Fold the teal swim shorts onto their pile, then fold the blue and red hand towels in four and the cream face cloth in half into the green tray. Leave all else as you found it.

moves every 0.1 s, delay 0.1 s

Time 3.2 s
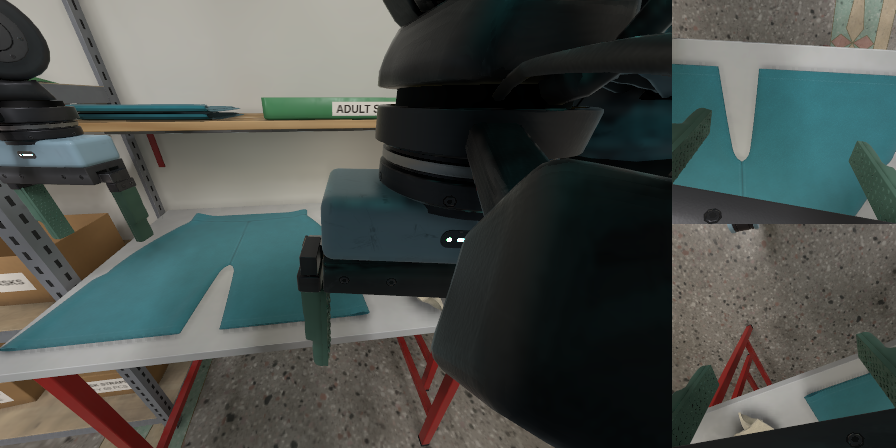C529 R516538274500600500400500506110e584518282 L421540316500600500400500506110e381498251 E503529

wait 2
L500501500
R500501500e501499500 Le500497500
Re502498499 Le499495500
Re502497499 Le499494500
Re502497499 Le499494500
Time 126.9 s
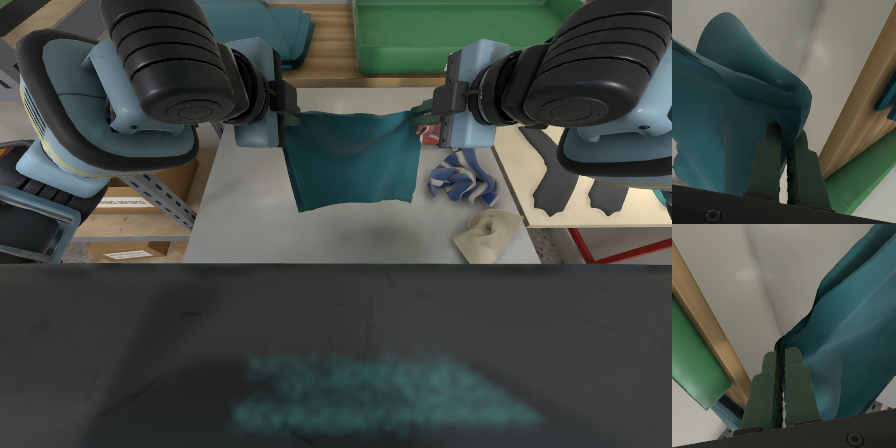C563 R536562336465569564501568427005e623555283 L485562336526570566500432573007e403561297 E500563

R500479499e498478490 L500479499e498474489
R500480499e498478489 L499480499e498475487
R500483500e498479488 L499483500e498477485
R500489500e497482486 L500488500e498479484
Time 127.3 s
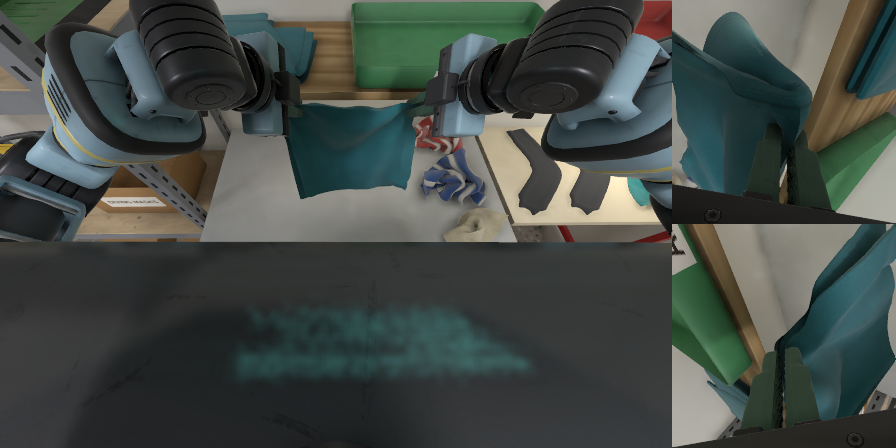C563 R536564344465568564500569427005e622556287 L485564344526570566500432573007e403561300 E500563

R500495500499501500500e497488488 L500495500499500500500e499486485
R501501501e497497493 L500501501498500500500e501496491
R500504501499500500500e498503498 L500504501
L500501500
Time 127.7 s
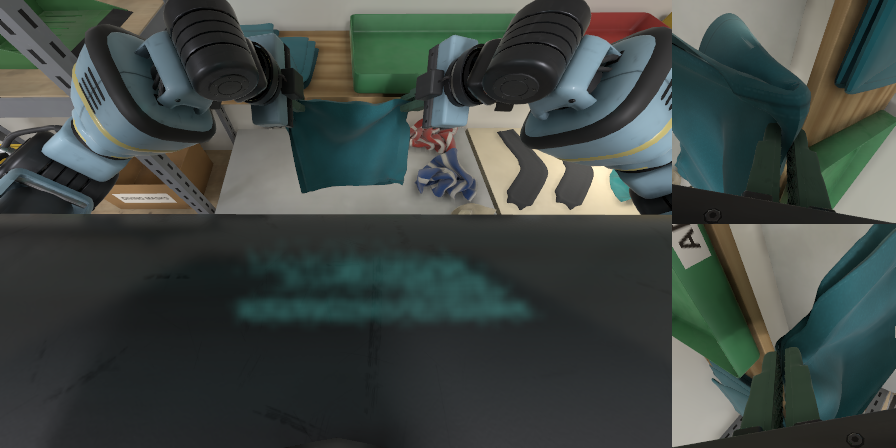C563 R536569354466569564500568426005e621559292 L485569354526572565500433574007e402563303 E500563

hold
hold
hold
hold
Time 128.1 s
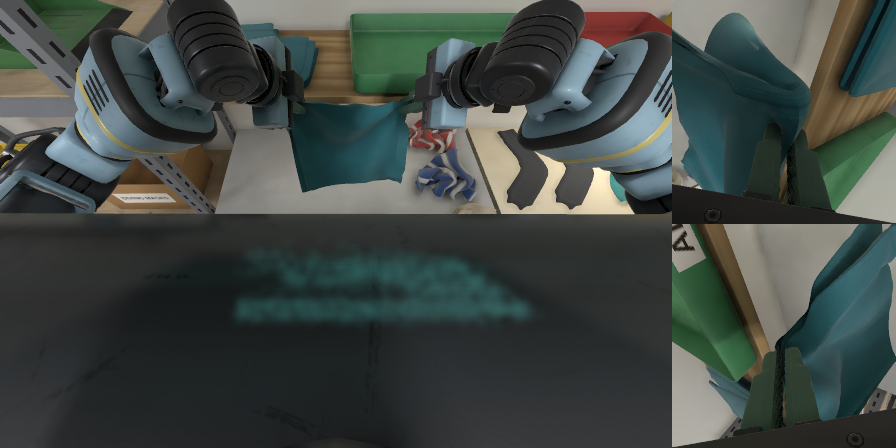C563 R536569354466570563500567426005e620560291 L485570353526572565500433574007e402563303 E500563

hold
hold
hold
E500487
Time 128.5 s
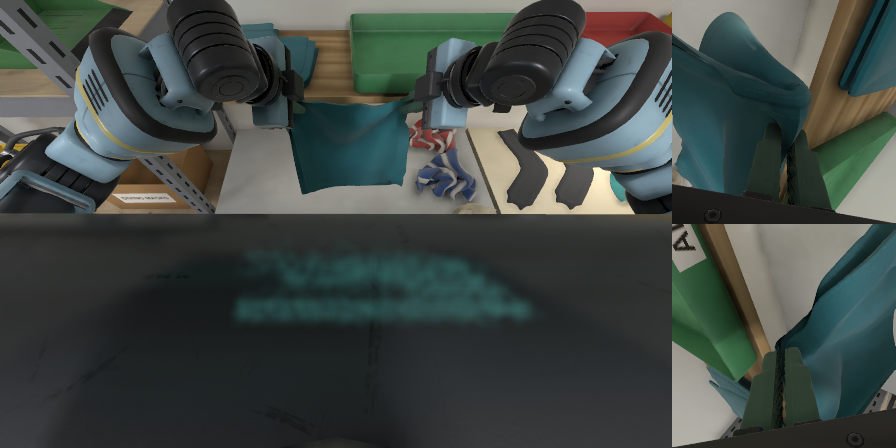C563 R536569354466570563500567426005e620560291 L485569353526572565500433574007e402563303 E500563

E500463
E500440
E500433
E500449
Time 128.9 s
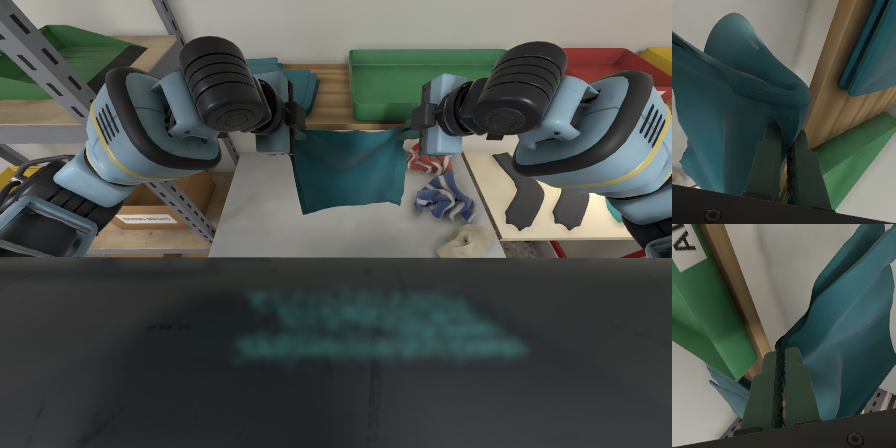C556 R536571351466570563500567426005e621561289 L485571351526572565500433574007e402565301 E500556

hold
hold
hold
hold
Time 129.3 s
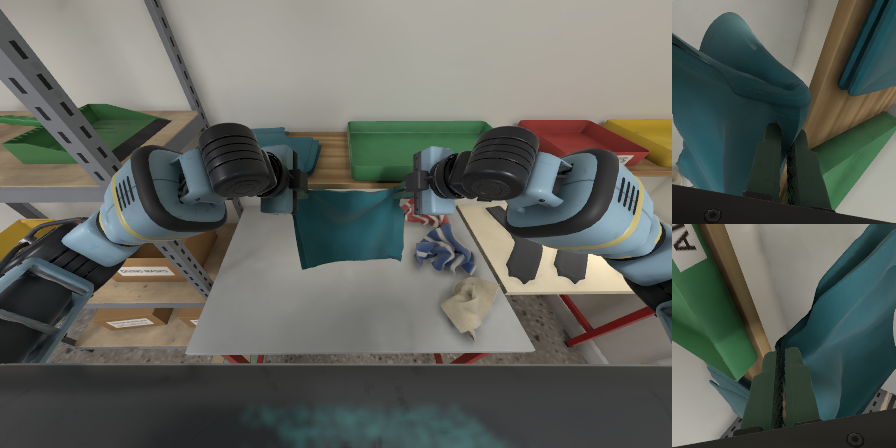C546 R536574349466570563500567426005e621565286 L485574348526572565500433574007e402568298 E500546

hold
hold
hold
hold
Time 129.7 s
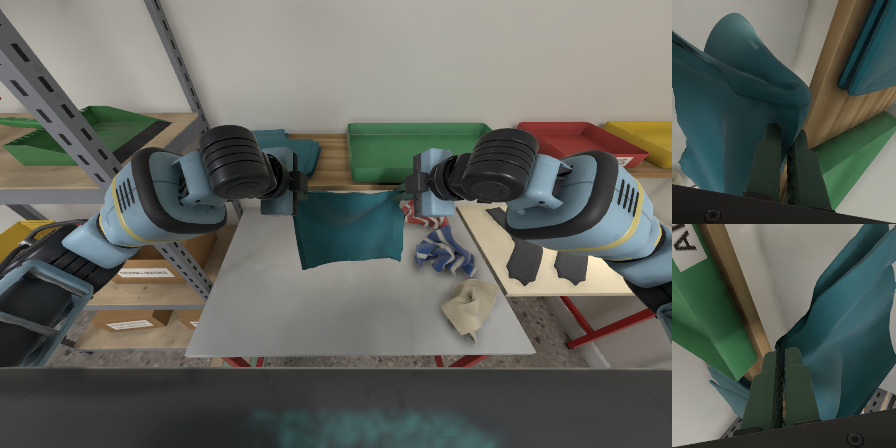C546 R536574348466570563500567426005e621565286 L485574348526572565500433574007e402568298 E500546

hold
hold
hold
hold
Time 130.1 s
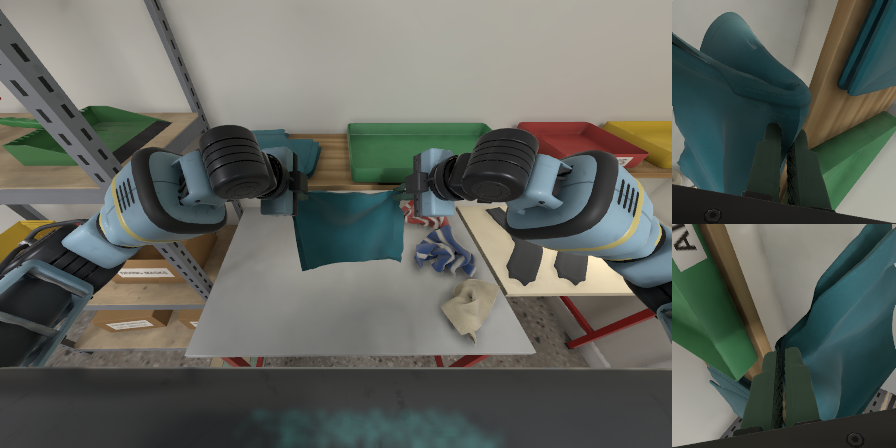C546 R536574348466570563500567426005e621565286 L485574348526572565500433574007e402568298 E500546

hold
hold
hold
hold
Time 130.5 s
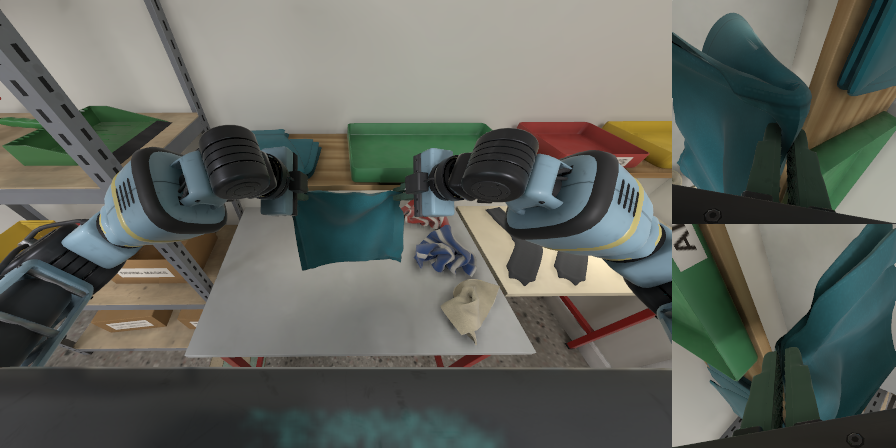C546 R536574348466570563500567426005e621565286 L485574348526572565500433574007e402568298 E500546

hold
hold
R496490500503500500500 L495490500503499501500
R491481500505500500500 L490480500505498501500
R487475499506500500500 L487475500506498501500
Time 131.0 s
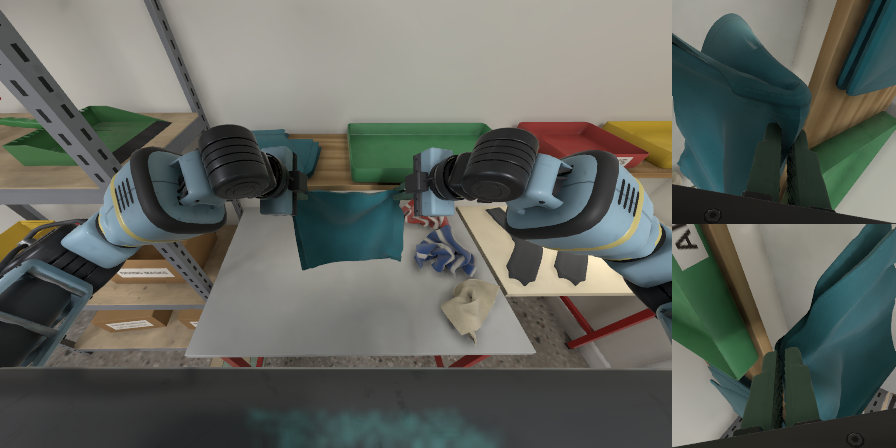C546 R535573348466569564500568427005e620564287 L484573348525571566500432573007e402568298 E500546

R485474499507500500500 L486475500507498502500
R485472500508500500500 L485472500508498502500
R484471500509500500500 L484471500508498502500
R482470500509500500500 L482469500509497502500
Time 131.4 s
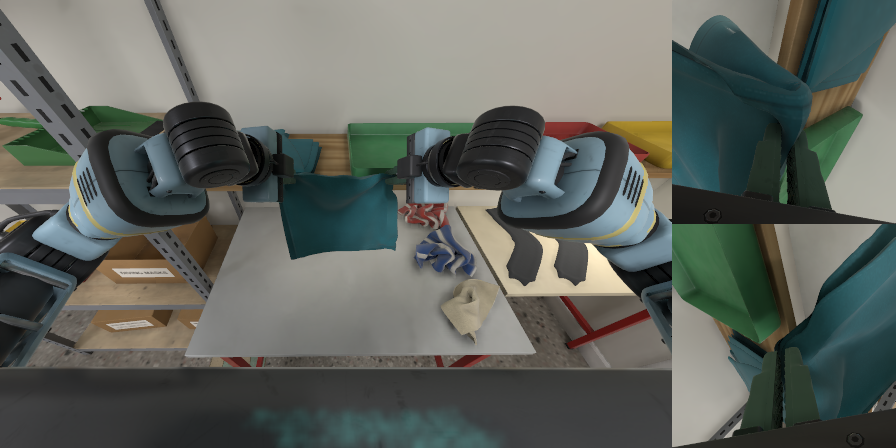C546 R529562348466562570500575434005e615561292 L478562348522564573500425566007e399563298 E500546

R480469500509500500500 L480469501509497502500
R479468501510500500500 L479467501509497502500
R478467501510500500500 L478467501510497502500
R478467500510500501500 L478467500510497502500
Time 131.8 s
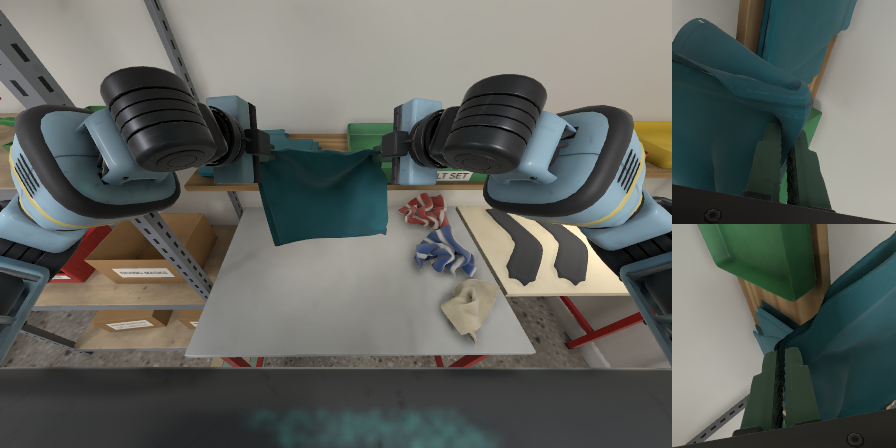C546 R521548349465552578500583445005e607556298 L470548348517555582499417556007e394557296 E500546

R477467500510500501500 L477467500510497502500
R476467501511500500500 L476467501510498501500
R475468501511500500500 L475468502511498501500
R475469502510500500500 L474469502510497501500
